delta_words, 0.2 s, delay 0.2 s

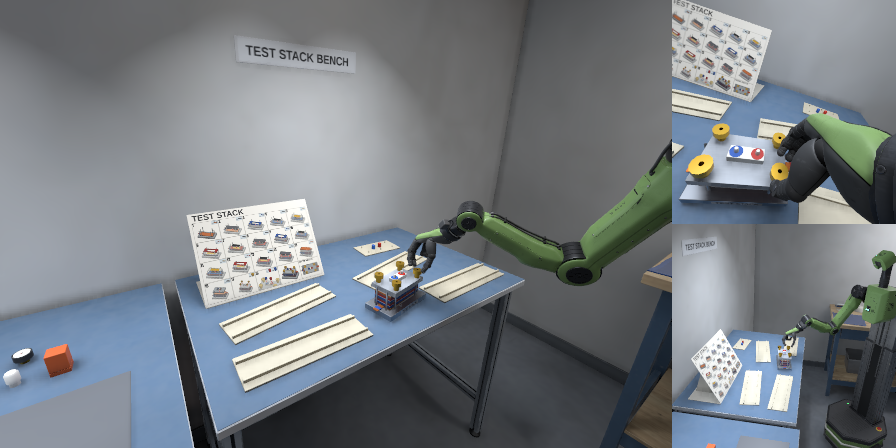R 259 431 862, -26 96 -12, -43 0 90, 35, tips 15 21 124, 24 71 125, 6 72 125, -10 40 66. Base. Camera 559, 0 32 95, 100 -1 0

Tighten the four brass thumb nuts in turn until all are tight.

R left 29 up 12 near 28 tipaway 12 ccw 25 tipright 8 close 1t500500500i500500500m500500500r500500500 B500500500
